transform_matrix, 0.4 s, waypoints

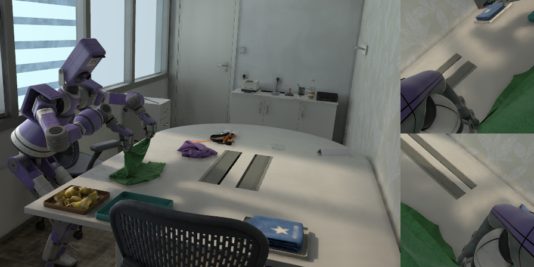R 488 -88 163, 8 2 -100, 98 20 8, 0, tips 12 40 125, 19 49 125, 5 50 126, -13 47 122. L 489 174 162, 8 -2 -100, -97 21 -8, 0, tips 16 -42 126, 23 -52 126, 5 -50 126, -12 -47 122. Base. Camera 1393 -1851 782, -27 93 -26, 95 30 6
right matrix: -0.205 0.975 0.081 0.488 0.979 0.204 0.017 -0.088 0.000 0.083 -0.997 0.163; gripper: 0.000; thumb: 0.012 0.040 0.125; index: 0.019 0.049 0.125; middle: 0.005 0.050 0.126; ring: -0.013 0.047 0.122
left matrix: -0.211 -0.974 0.082 0.489 -0.977 0.210 -0.020 0.174 0.003 -0.085 -0.996 0.162; gripper: 0.000; thumb: 0.016 -0.042 0.126; index: 0.023 -0.052 0.126; middle: 0.005 -0.050 0.126; ring: -0.012 -0.047 0.122
base: 0.000 0.000 0.000

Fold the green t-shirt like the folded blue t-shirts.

right matrix: -0.204 0.975 0.083 0.487 0.979 0.204 0.017 -0.088 -0.001 0.085 -0.996 0.163; thumb: 0.017 0.068 0.114; index: 0.019 0.035 0.119; middle: 0.005 0.042 0.122
left matrix: -0.211 -0.974 0.081 0.488 -0.978 0.210 -0.021 0.174 0.003 -0.083 -0.997 0.163; thumb: 0.018 -0.071 0.114; index: 0.019 -0.034 0.118; middle: 0.005 -0.041 0.121; ring: -0.012 -0.047 0.121
base: -0.002 0.000 0.000
